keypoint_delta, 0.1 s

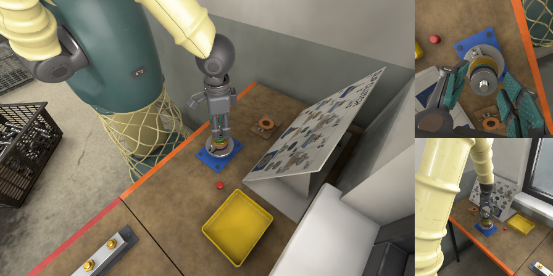R 3 447 393, 1 100 1, -12 -1 99, 57. Base. Camera 588, -6 79 61, 100 7 0

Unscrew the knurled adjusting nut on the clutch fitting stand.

R500500500495500540505500460 B500500500
